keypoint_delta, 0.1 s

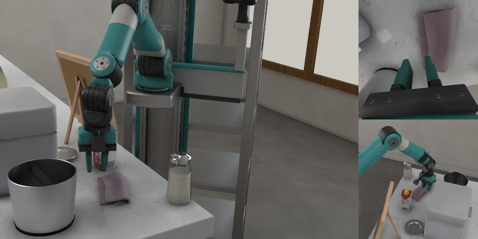R -196 524 1138, -3 100 -1, 96 3 26, 28. Camera 1524, 2 32 95, 100 -5 0

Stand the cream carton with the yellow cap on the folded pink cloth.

R500464516486499502513500498
